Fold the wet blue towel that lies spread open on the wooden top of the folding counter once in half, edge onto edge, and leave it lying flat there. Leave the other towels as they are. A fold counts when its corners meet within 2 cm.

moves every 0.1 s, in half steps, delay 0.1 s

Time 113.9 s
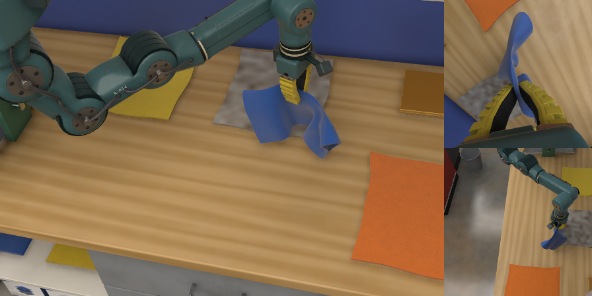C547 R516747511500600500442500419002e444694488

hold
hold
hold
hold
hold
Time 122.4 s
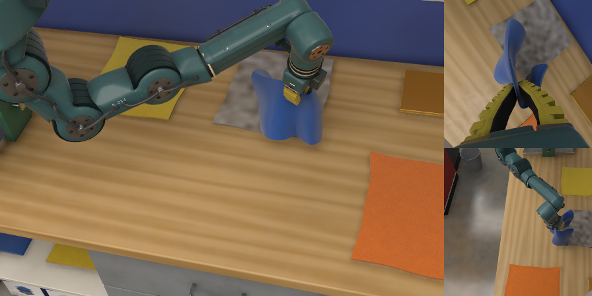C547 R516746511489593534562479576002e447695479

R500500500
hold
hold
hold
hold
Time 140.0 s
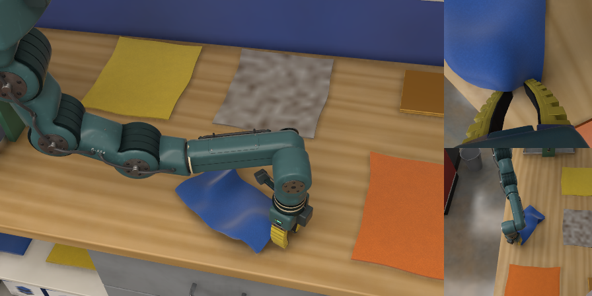C547 R504791449497599511558493581025e432727460

R500500498517502481500
R503500495510500484500
R507502495502500489500
R515502494499500494500
R521502491497500494500
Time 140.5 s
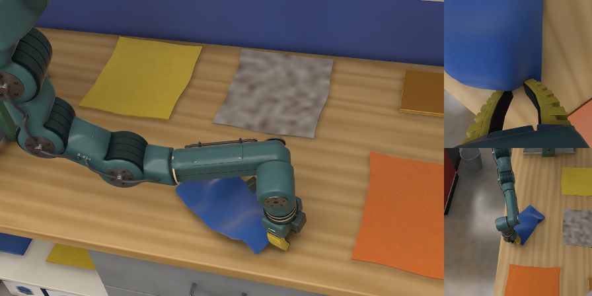C547 R505790448509598518557480580025e428729458

R521502491
R517504491497500496500
hold
hold
hold
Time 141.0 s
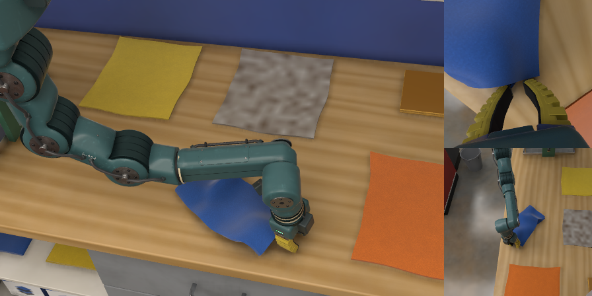C547 R509790447512598517556480580025e430728458

hold
R508504499498502498500
R520504497497502496500
R528502498497500494500
R528502500495500495500
R494500501500500502500
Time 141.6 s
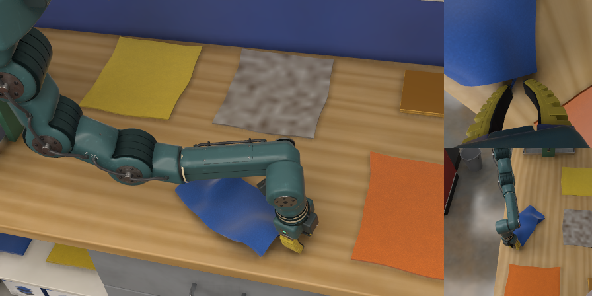C547 R513790446514598514556480580025e433727458

hold
R490504500502500500503
hold
hold
hold
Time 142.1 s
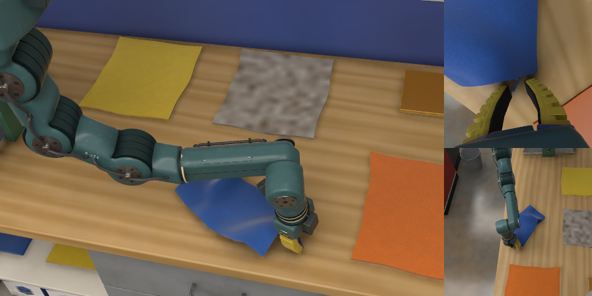C547 R512790446514598515556480580030e432728458

hold
R498500498491500509470
R496500499484500517500
R498498502490500512500
R498500500
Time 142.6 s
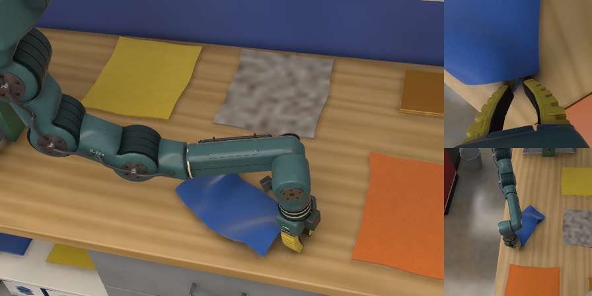C547 R511790446506599508558490581010e435726459

hold
hold
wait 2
R502500500
R511500504505500495500
R520498509515500490500
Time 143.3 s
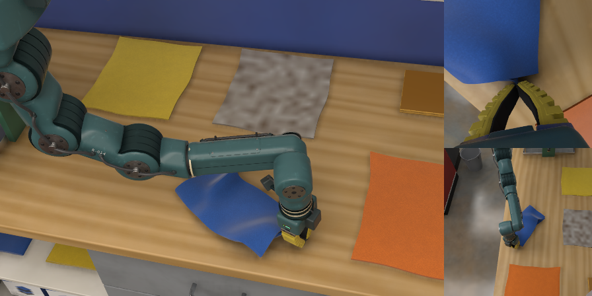C547 R512790446506599509558489581000e435726459

R526496512518500487500
R529494516520500485500
R527496520522502484500
R524498521522502484500
R524498523522500482500
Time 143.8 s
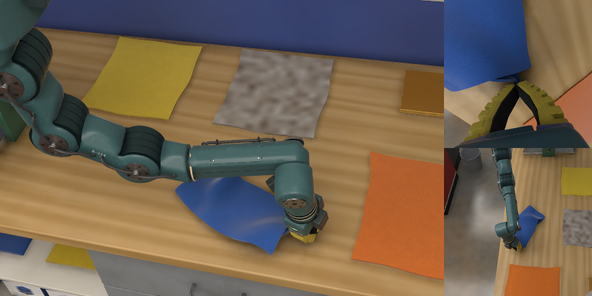C547 R519789451519595527555468577000e436726456

R522498525522500482500
R516498522520500487500
R513498516515500490500
R507498509
R501500504504500497500
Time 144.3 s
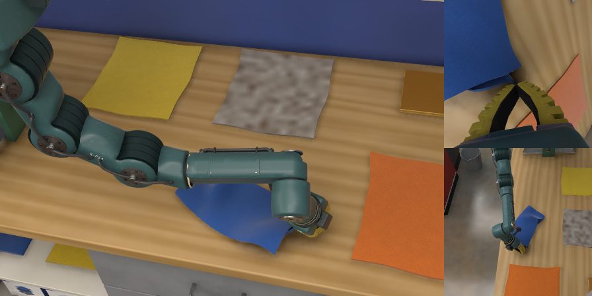C547 R523789456530586541550449570000e435727455

hold
hold
hold
R497490496493498509540
R493478493487498520540
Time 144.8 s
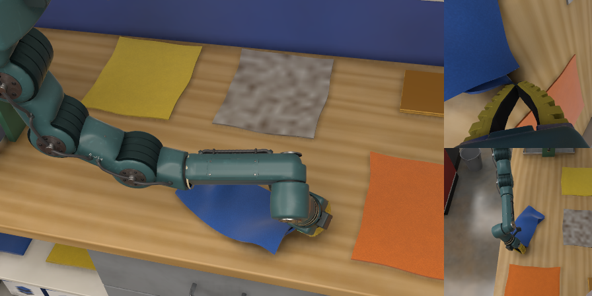C547 R523789456530586542550449570000e436726455

R493472493486498525540
R487474492484498527540
R483476495486496528539
R480476499489494530500
R475478498491494530500
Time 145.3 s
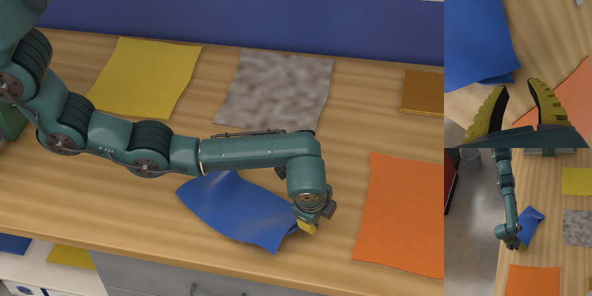C547 R520782455507595531558471576055e444719457

R472480500491496532500
R468482503491496532500
R468482505491494530500
R470488505492494526500
R476490504495496519500
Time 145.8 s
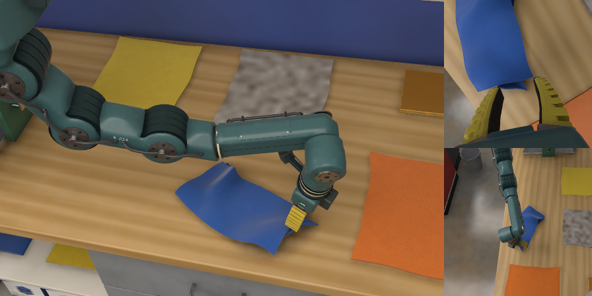C547 R512777455479595522559495581060e451713459

R486494502498498511500
hold
hold
hold
R510506498495500493460
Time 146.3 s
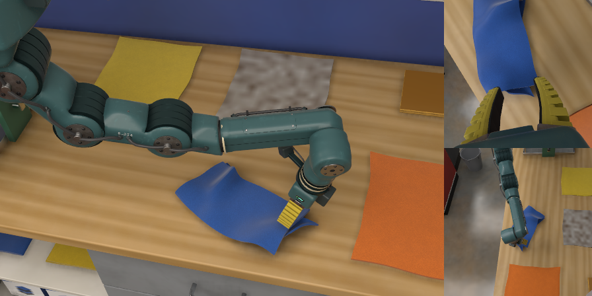C547 R509776456472594520558500582060e452712460

R520512497490500485460
R524518498487500482460
R524524498485500480460
R520530501484500478460
R516536501484500478500
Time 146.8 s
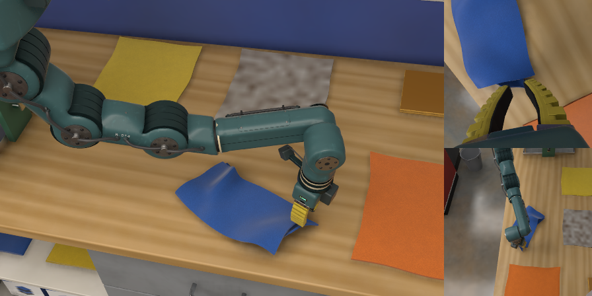C547 R515781455489599508558500581012e448716463

R513536504487500480500
R511532502490500485500
R504518501494500491500
R502504500
hold
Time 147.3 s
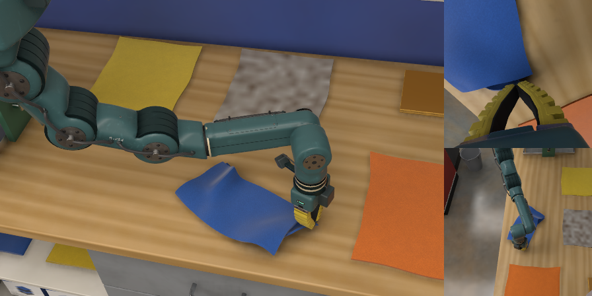C547 R517787455500600500558500581000e444721465

hold
R500504500
R500508500
R500510500
R500510500
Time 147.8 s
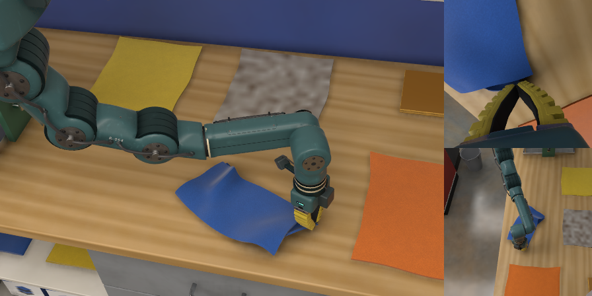C547 R517789455500600500558500582000e444721465

R500510500
R500512500
R500512500
R500510500
R498510500
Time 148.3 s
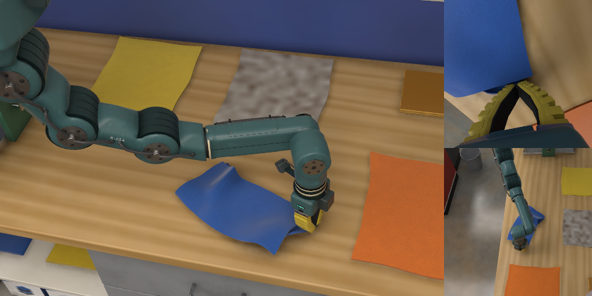C547 R518791455500600500558500582000e444721465

R500500500
R498500500
hold
hold
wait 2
R503502508
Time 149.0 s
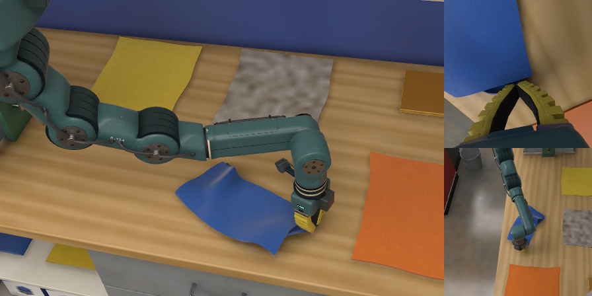C547 R518791455500600500558500581000e444721465

R508502513
R513502516
R512504514
R508502511
hold
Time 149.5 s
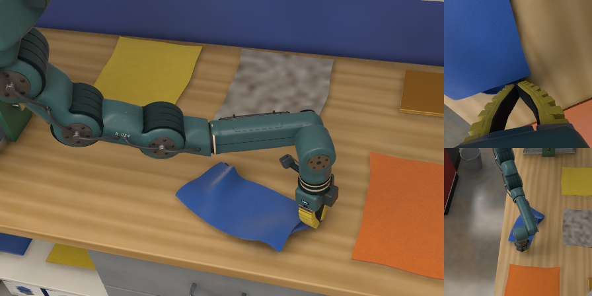C547 R520791459500600500558500581000e447719466

R498504500
hold
R498498500
R498478502
R495458509
R487458530
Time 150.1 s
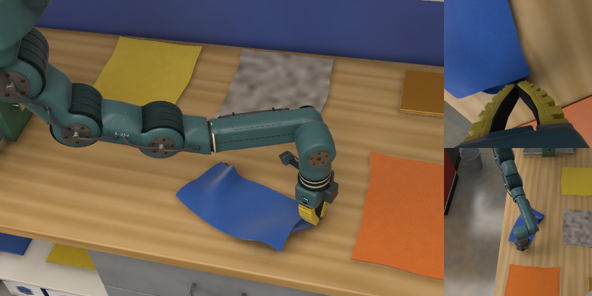C547 R520786460500600500558500581000e446719466

R473474547
R477488534
R494496511
hold
hold
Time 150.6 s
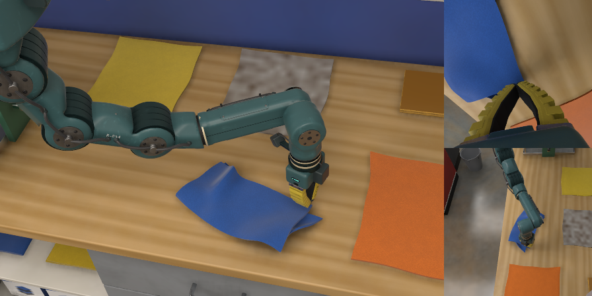C547 R516783466500600500558500581000e441721469

R499510506
R500520512
R500524514500502502500
R500522514
R500514510500500500500
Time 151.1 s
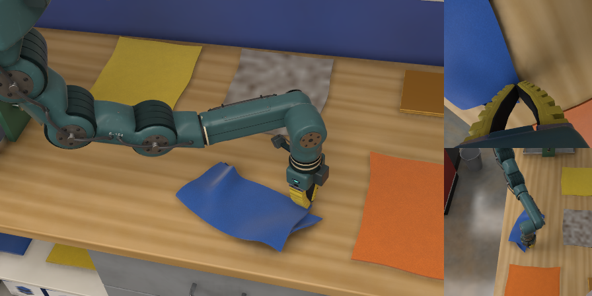C547 R516787469499600500559500581000e442721470

hold
hold
hold
R500504500
R500508500
R500512500
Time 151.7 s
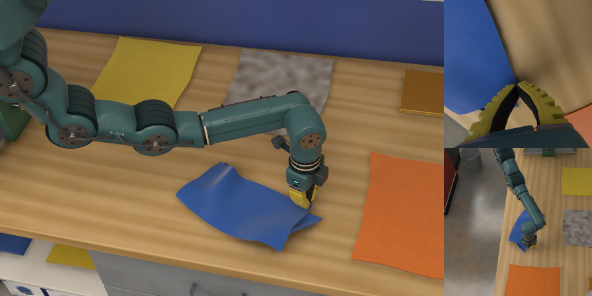C547 R516789470499600500558500581000e442721470

R500512500
R500510500
R500510500
R500512500
R500514500
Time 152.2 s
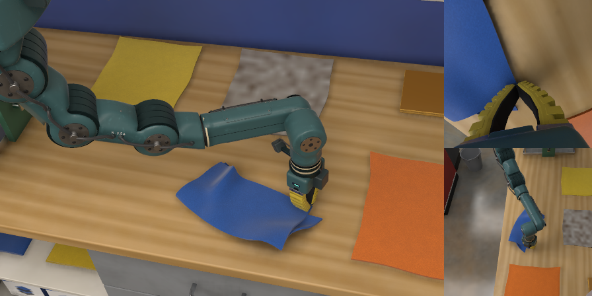C547 R516791470499600500558500581000e443721470

R498498500
hold
hold
hold
hold
hold
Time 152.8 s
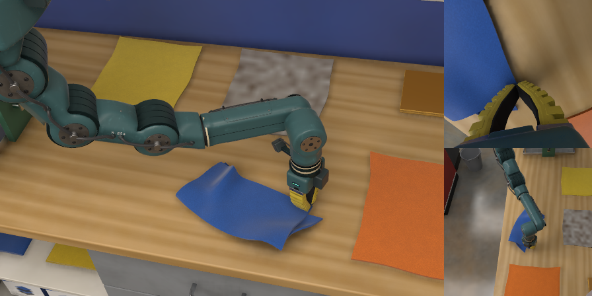C547 R516791470499600500558500581000e443721470

R507504491
R515504481
R521502476
R519502479
R519502479
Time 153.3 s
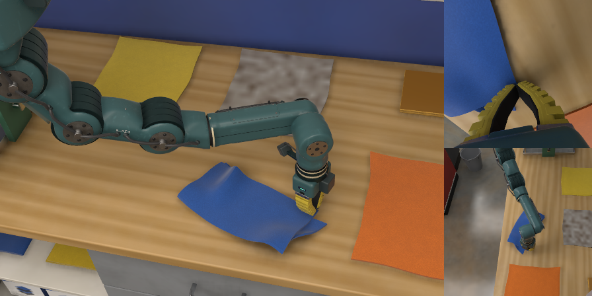C547 R520791466499600500558500581000e447718469

R517502481
R510502488
hold
hold
hold
hold
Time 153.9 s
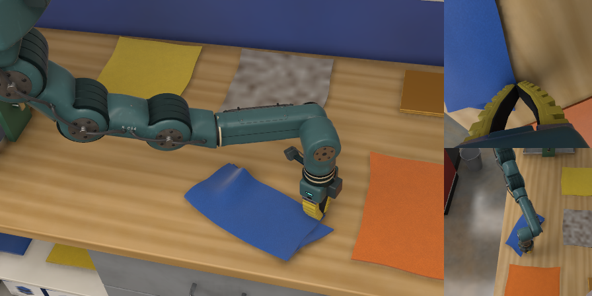C547 R522791463499600500558500581000e450716468

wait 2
R501476496500500498500
R499454492499500496540
R491456479500512498540
R480474463500526500540
R473486448500534500540
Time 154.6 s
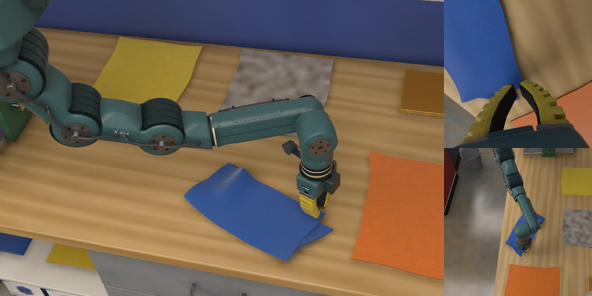C547 R520783458501600500566499575022e445719466

R466494441500534502540
R467506444499534504530
R472518454497532505500
R478524465497526505500
R484526474497520505500
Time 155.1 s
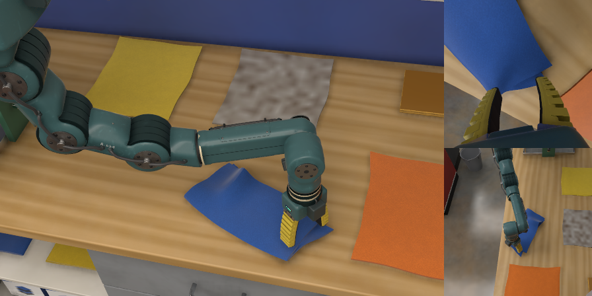C547 R512785445498600499586502552066e440723461

R492516487498512502500
hold
R500500500
hold
hold
R500504500
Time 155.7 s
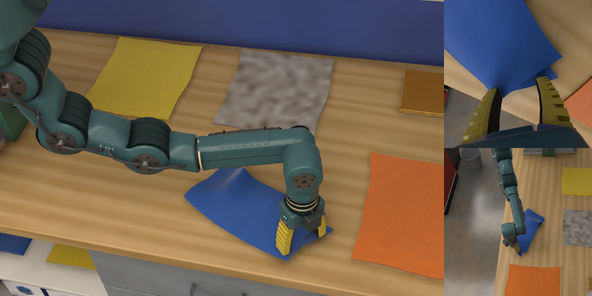C547 R511787443497600498588503547066e440723460

R500510500
R500512500
R502510500
R500510500
R500512500
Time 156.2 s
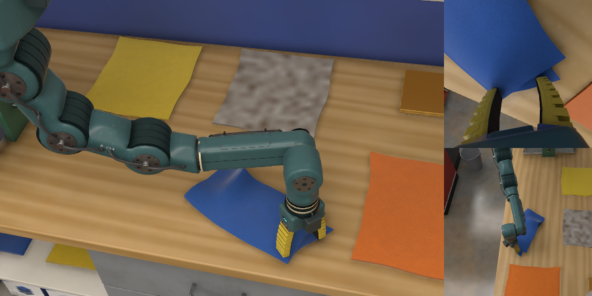C547 R511790443497600498588503547066e440723460

R500512500
R500500500
hold
R498502500
hold
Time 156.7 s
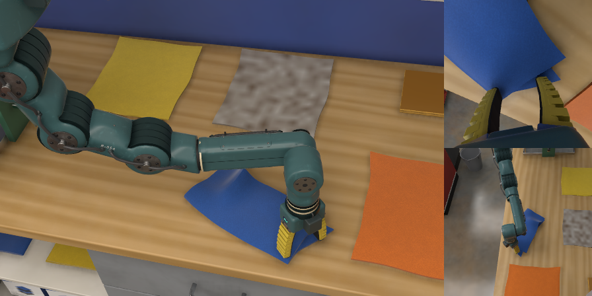C547 R511790443497600498588504547066e440723460

hold
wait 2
R498504500
R500506500500498500506
R501506504500494500500
R501506506500490500511
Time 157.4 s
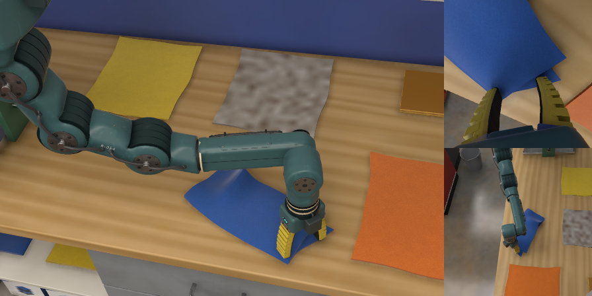C547 R512790443497600498588503548071e441723460

R501506508500488500500
R504504510500486500506
R502504512500486500500
R502504510500488500500
hold
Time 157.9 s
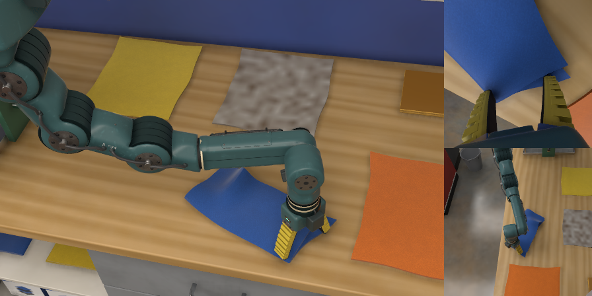C547 R512791445498600498581503558085e441723461

R500502502
hold
hold
R500472500
R498448502498502500490
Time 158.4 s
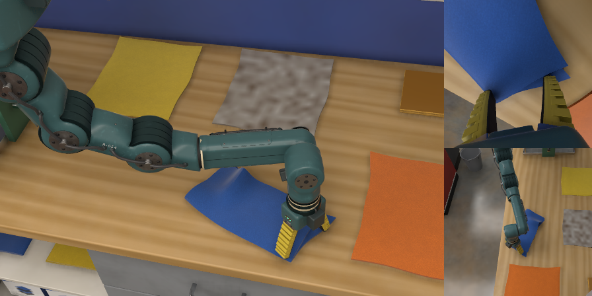C547 R512789446498600498580503559085e441723461

R492448513500518500475
R478460528502538500500
R463468546502548498500
R451474562502548498500
R441480574502548500500
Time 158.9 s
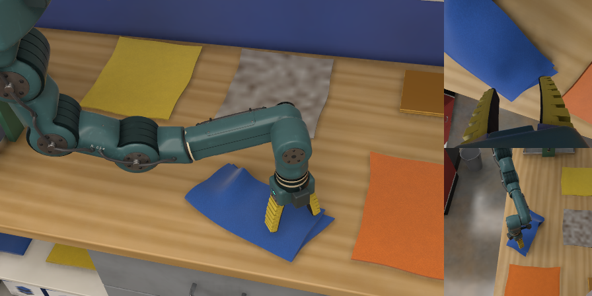C547 R504778455499600499595501530062e431726464

R439486576502550500488
R443494574502550500500
R448498567502550500500
R449500565502550502500
R449502565502550502500
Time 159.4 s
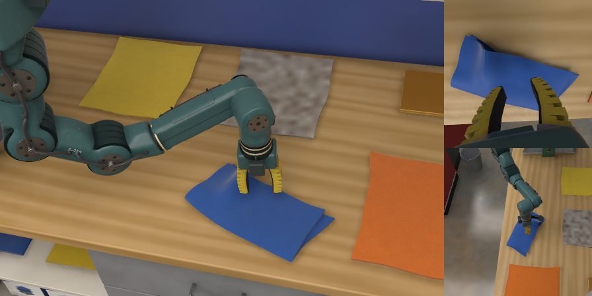C547 R489776475500600500599500483051e416730467

R451504564500550502500
R453506562500550502500
R460508553502542500500
R468508542502532500500
R481506523502518502500
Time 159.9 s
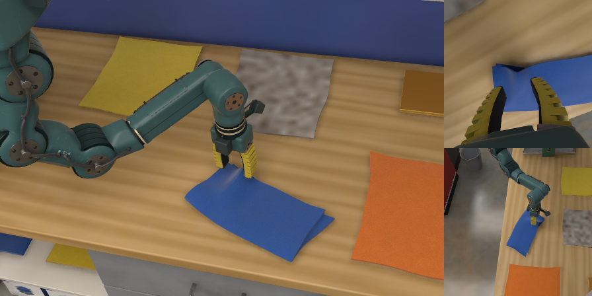C547 R477777490500600499583500444051e407732468

R495502509
hold
hold
R506518499500506500512
R512536500500512500500
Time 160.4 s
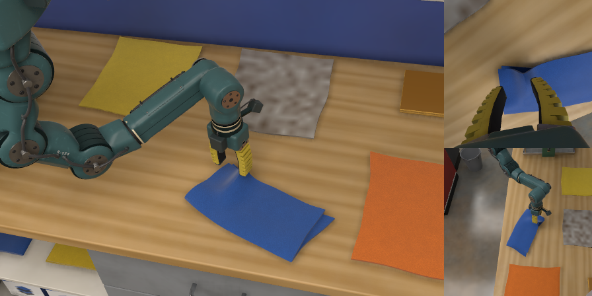C547 R477779491499600500581501441055e407732468

R514540500500514500500
R514538500500514498500
R510522498
R502508500
hold
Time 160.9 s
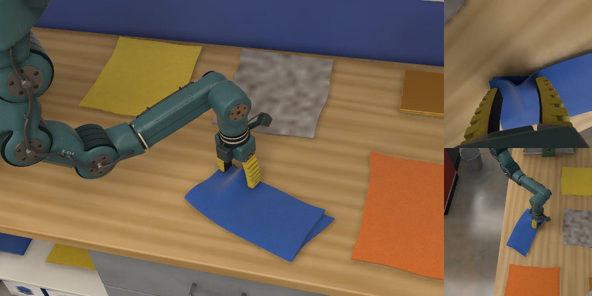C547 R480787491500600500575500434064e409733469

R498500500500500500500
R500500500
R500504500
R500508500
R500510500
R500512500
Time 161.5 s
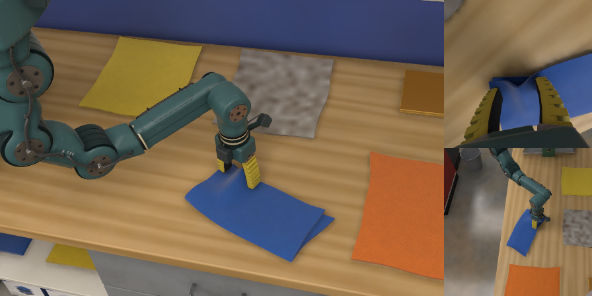C547 R480788491500600500575500434064e409733468

R500512500
R500512500
R500500500
hold
hold
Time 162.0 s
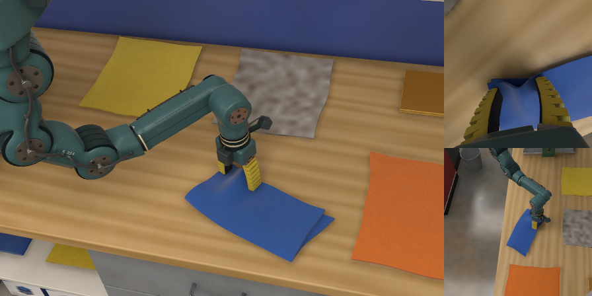C547 R480789491500600500575500434064e409733468

hold
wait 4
R500504500500500500506
R502506498
R503506495500500500511
R503504495
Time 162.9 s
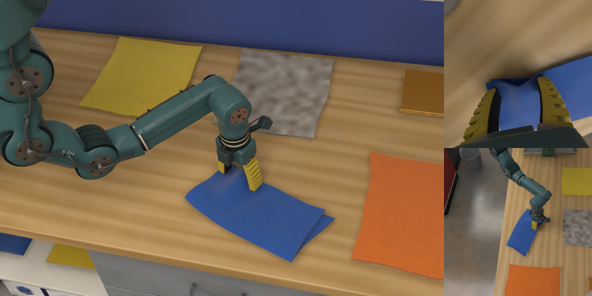C547 R480790491500600500575500434071e409733469

R503504495500500500507
R505504493
R505504493500500500507
R505504495
R505504495
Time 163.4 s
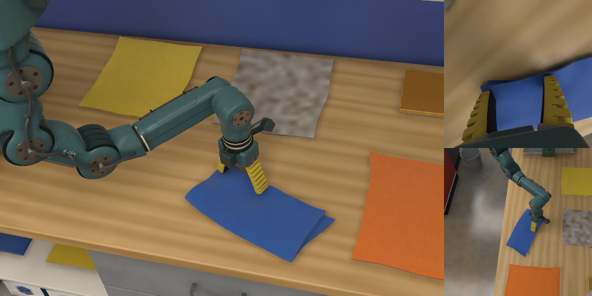C547 R482790489500600500575500434089e410733469

R505504495
hold
hold
R500476500500500500475
R500454498
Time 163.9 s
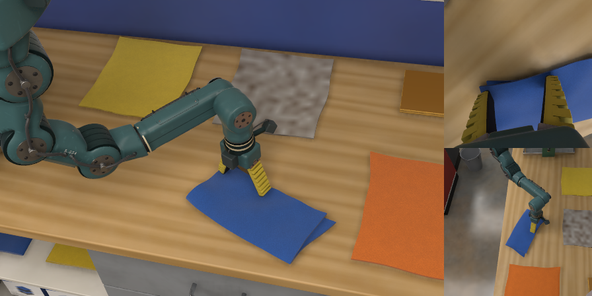C547 R482790489500600500575500434089e410733469

R507458493500498500500
R516476485500494502500
R532482473500492502500
R546486458500492500500
R560490444500494500500
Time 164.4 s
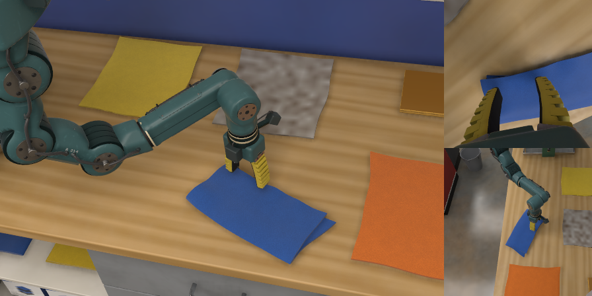C547 R488781484500600500578500437065e416731469

R569494436498494500500
R569494438498494498500
R557496449500496498500
R532498471
hold
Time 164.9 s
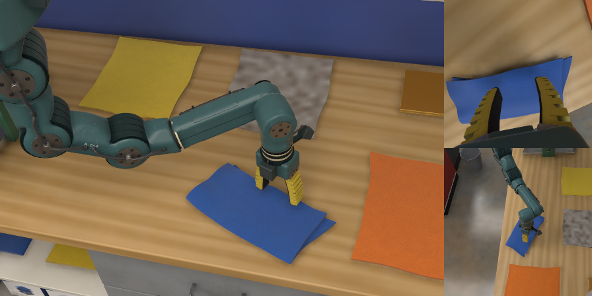C547 R504780469500600501581501441065e430726468

R498502500498500500500
hold
hold
R490514512500504500500
R483528523500508500500
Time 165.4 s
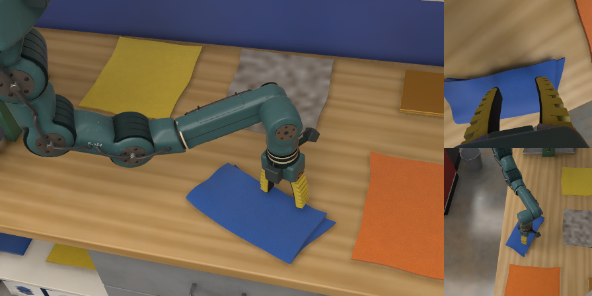C547 R504780469500600500581500441065e429727468

R478534526500508500500
R483530523500508498500
R490518514
R497506505
hold
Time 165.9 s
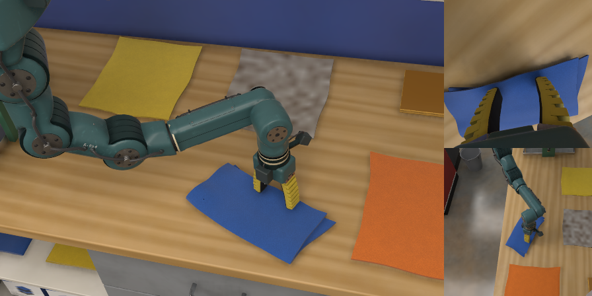C547 R500787474500600500577500436065e425729469

hold
hold
R500504500
R500508500
R500512500
R500512500
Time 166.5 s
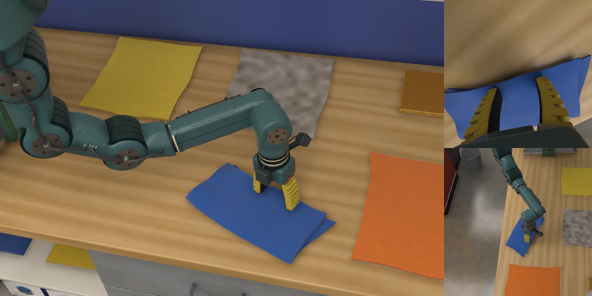C547 R500789474500600500577500436065e425729469

R500510500500500500497
R500512500500500500508
R498516500
R498498500
hold
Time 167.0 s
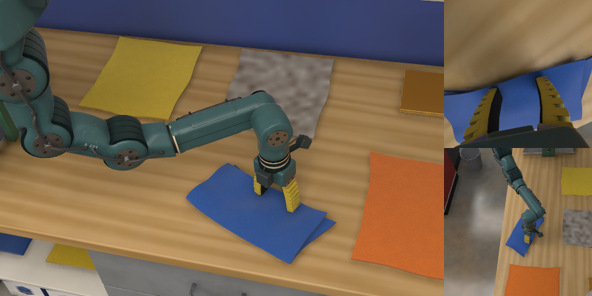C547 R500789474500600500577500436065e426729469

hold
R500502500500500500490
R500502500500500500490
R500502500500500500505
R498502500500500500508
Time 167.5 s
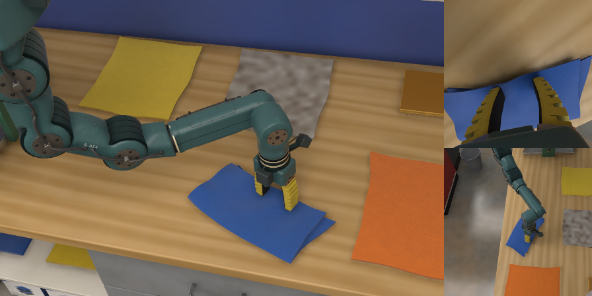C547 R500789474500600500577499436064e426729469

R498504500
R498506500
R500506498500500500506
R501506496
R503506495500500500508
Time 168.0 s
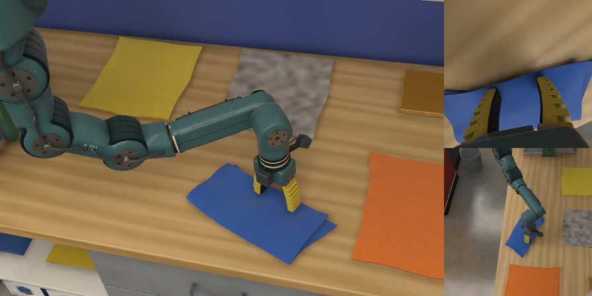C547 R501790474501600500577499436070e426729469

R503506495
R503506495500500502507
R503506493
R503504495500500500507
R503504495
